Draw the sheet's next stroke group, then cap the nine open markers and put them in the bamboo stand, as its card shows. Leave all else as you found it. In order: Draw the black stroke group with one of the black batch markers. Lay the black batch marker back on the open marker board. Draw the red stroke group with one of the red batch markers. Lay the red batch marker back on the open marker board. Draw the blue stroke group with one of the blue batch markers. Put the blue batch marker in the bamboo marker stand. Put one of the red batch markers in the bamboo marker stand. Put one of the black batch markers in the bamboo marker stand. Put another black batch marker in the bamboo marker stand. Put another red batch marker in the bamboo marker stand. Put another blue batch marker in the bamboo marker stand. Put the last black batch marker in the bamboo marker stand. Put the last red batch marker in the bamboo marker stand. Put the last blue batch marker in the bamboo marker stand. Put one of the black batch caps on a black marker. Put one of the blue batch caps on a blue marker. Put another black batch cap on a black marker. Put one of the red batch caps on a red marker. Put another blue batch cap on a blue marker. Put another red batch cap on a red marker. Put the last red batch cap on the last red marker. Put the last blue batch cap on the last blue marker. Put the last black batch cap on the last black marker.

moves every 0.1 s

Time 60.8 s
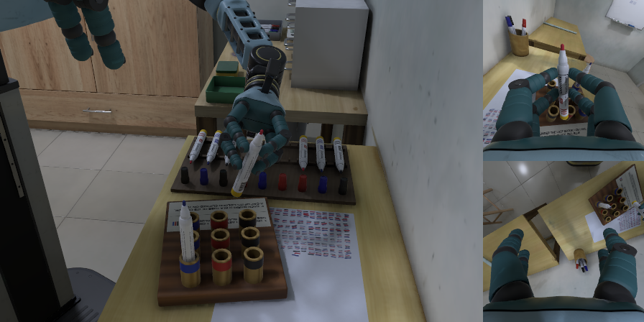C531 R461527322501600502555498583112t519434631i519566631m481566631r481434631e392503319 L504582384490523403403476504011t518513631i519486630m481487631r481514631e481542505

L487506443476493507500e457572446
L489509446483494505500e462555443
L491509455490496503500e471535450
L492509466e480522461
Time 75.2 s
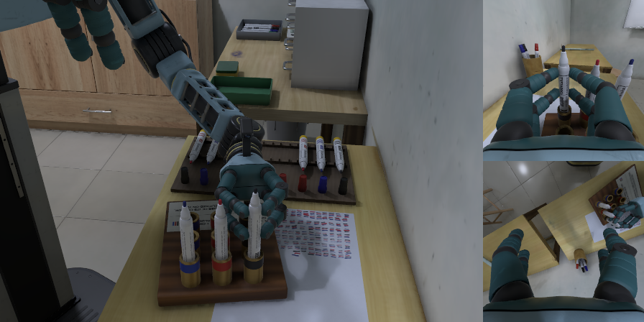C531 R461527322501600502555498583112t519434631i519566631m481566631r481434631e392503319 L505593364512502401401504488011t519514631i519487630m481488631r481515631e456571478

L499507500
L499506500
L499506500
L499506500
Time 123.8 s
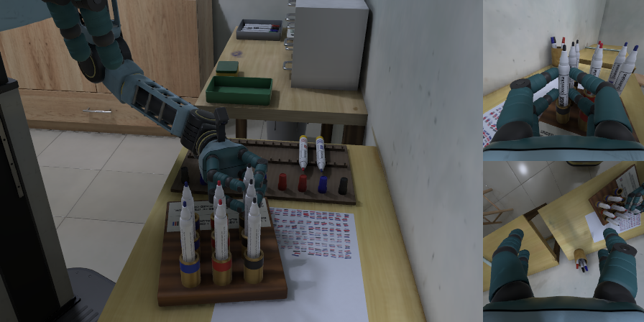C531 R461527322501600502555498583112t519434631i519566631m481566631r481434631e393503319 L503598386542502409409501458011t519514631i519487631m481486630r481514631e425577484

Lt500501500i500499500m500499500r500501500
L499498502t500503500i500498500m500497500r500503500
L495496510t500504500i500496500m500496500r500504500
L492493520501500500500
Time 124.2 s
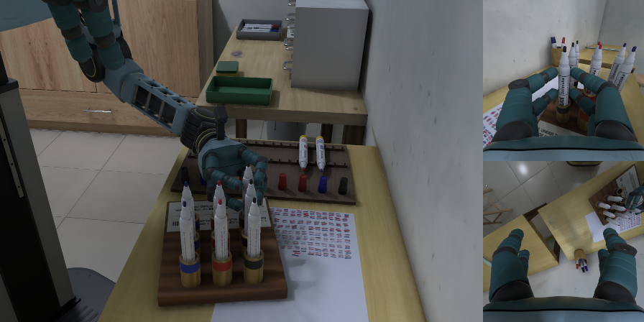C531 R461527322501600502555498583112t519434631i519566631m481566631r481434631e393503319 L502597387542503409409501458018t519518631i519484631m481483630r481517631e425577486

L494490533507502501500i500497500m500499500r500503500
L500487540514504502500t500501500i500498500m500499500
L507487541522507502500t500501500m500499501e563467581
L514489538526508503500i500499500m500498501
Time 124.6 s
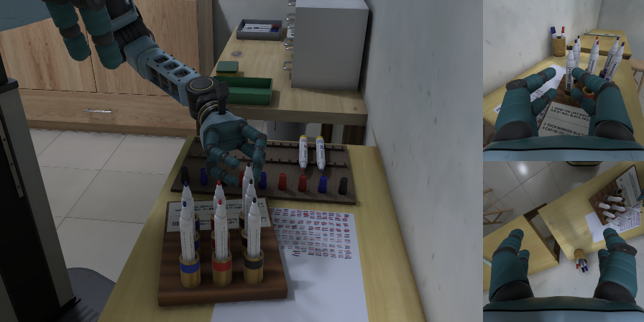C531 R461527322501600502555498583112t519434631i519566631m481566631r481434631e393503319 L502594400537520409407506464022t519519631i519481631m481482631r481519631e433572506

L519491535528508503500
L522494534530508504500m500499500
L524494534532507504500
L525495535532507504500
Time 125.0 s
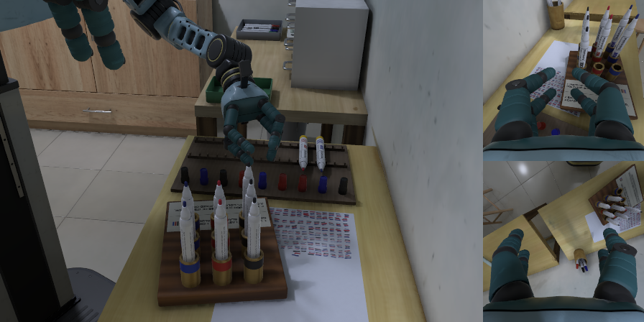C531 R461527322501600502555498583112t519434631i519566631m481566631r481434631e393503319 L509592411527552419404512476022t519520631i519481631m481480631r481520631e449561518

L525497536532507504500
L524499537532508505500
L523502538532508505500
L523504539532508505500
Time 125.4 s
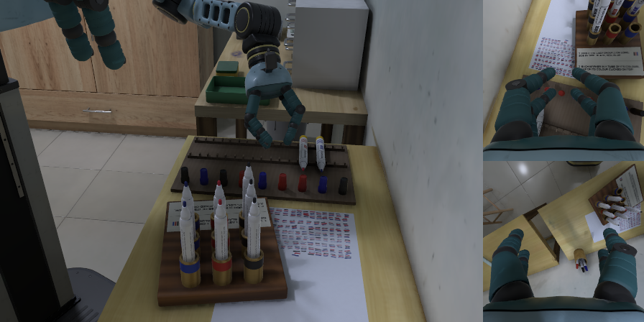C531 R461527322501600502555498583112t519434631i519566631m481566631r481434631e393503319 L518593424518579441402514490022t519520631i519481631m481480631r481520631e462552519

L523506539532508505500
L524508539532509505500
L524511538532509505500
L523514537532509505500
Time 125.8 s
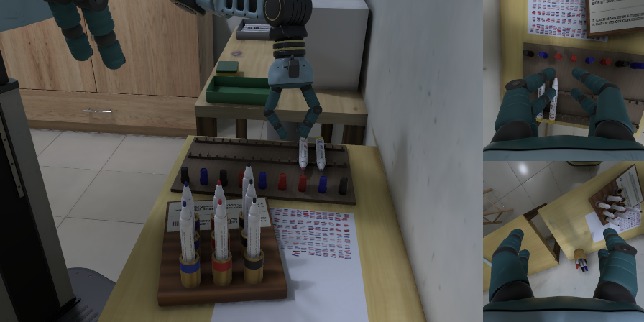C531 R461527322501600502555498583112t519434631i519566631m481566631r481434631e392503319 L526597438509596472401510504022t519520631i519481631m481480631r481520631e472547514

L521521534530508505500
L519528530526507504500
L512530520518505503500
L505528511511503502500
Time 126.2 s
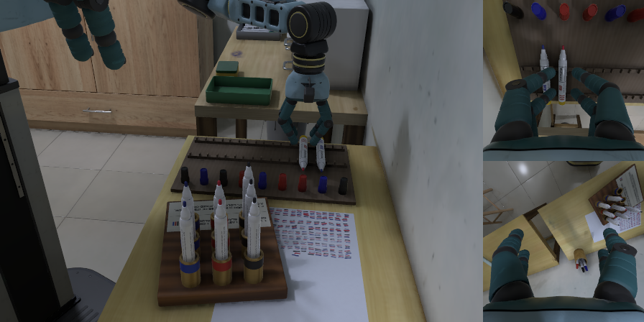C531 R461527322501600502555498583112t519434631i519566631m481566631r481434631e392503319 L533606448504600499401504513022t519520631i519481631m481480631r481520631e478547505

L500519504
hold
hold
hold
hold
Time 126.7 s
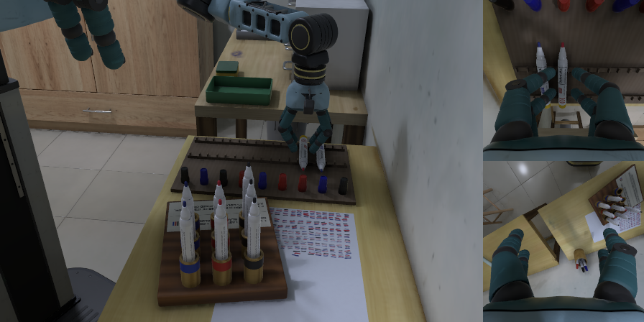C531 R461527322501600502555498583112t519434631i519566631m481566631r481434631e392503319 L533609449503600502401503514022t519520631i519481631m481480631r481520631e478548503

hold
hold
L498500499
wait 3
L500506500
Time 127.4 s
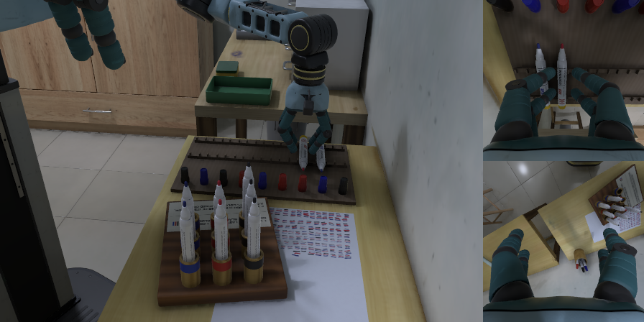C531 R461527322501600502555498583112t519434631i519566631m481566631r481434631e392503319 L532610449503600501401503514022t519520631i519481631m481480631r481520631e478548503

L501513500
L501518501
L501517501
L500512501500501499500
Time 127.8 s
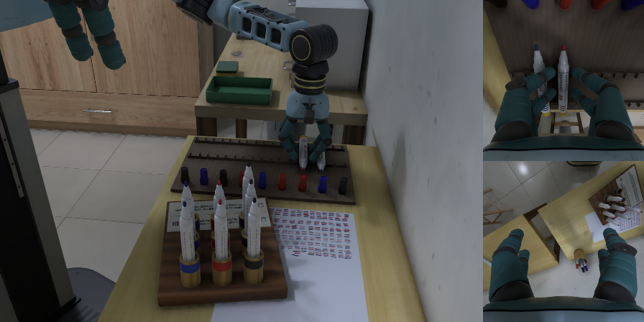C531 R461527322501600502555498583112t519434631i519566631m481566631r481434631e392503319 L533615449503600501401502514022t519520631i519481631m481480631r481520631e478549501

hold
hold
hold
hold
Lt500495500i500506500m500505500r500494500
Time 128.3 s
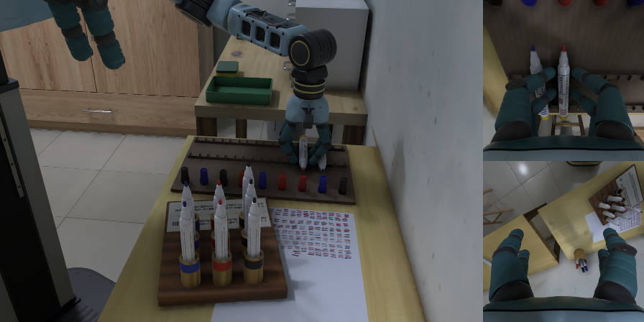C531 R461527322501600502555498583112t519434631i519566631m481566631r481434631e392503319 L533616449503600502401503514022t519520631i519481631m481481631r481520631e477550501

hold
Lt500495500r500494500
Lt500495500i500506500m500505500
Lt500500499i500501499m500505500r500499499
